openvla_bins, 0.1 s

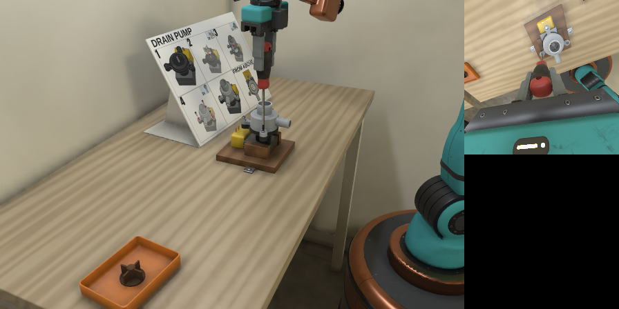R 69 -198 940, 1 88 47, 58 -39 71, 32. Camera 526, 0 -88 -48

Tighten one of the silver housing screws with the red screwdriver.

128 128 128 128 163 147 50
